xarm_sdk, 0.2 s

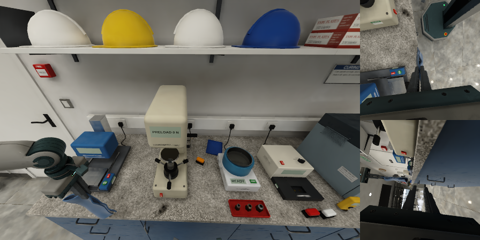R 289 29 831, 37 92 -11, -4 -10 -99, 25. L 369 401 1122, 0 1 -100, -100 0 0, 5. Camera 143 4 1658, 83 2 -56, 3 -100 0
right.set_servo_cartesian([289.0, 28.9, 830.8, -96.1, 0.1, -22.1])
right.set_gripper_position(164)
left.set_servo_cartesian([368.6, 400.6, 1121.5, 180.0, 0.5, -90.2])
left.set_gripper_position(32)

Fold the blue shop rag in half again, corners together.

right.set_servo_cartesian([288.9, 29.1, 831.0, -96.0, 0.1, -22.1])
left.set_servo_cartesian([368.2, 400.5, 1122.1, 180.0, 0.4, -90.0])
left.set_gripper_position(0)
